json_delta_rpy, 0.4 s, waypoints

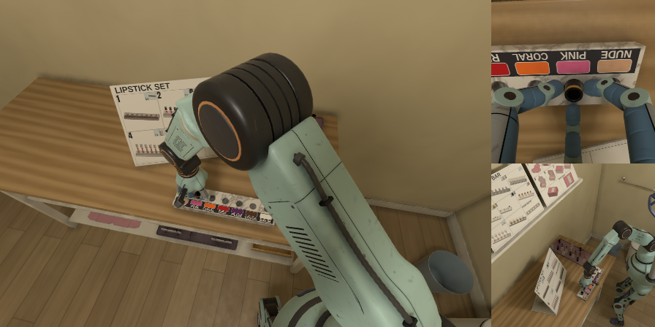R 396 351 54, 2 0 -100, 72 69 2, 26, tips 0 -21 146, 19 11 146, -18 10 146. Base. Head -3 56. Camera 41 207 746, 56 -3 -83, -5 -100 0

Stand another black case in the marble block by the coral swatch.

{"arm": {"position": {"x": 0.9, "y": -1.2, "z": 27.5}, "thumb": {"thumb_x": 0.0, "thumb_y": 0.5, "thumb_z": 0.0}, "index": {"index_x": 0.2, "index_y": 0.3, "index_z": 0.0}, "middle": {"middle_x": -0.2, "middle_y": 0.0, "middle_z": 0.0}}, "base": {"forward": 0.0, "left": -0.1, "turn_left": 0.0}}
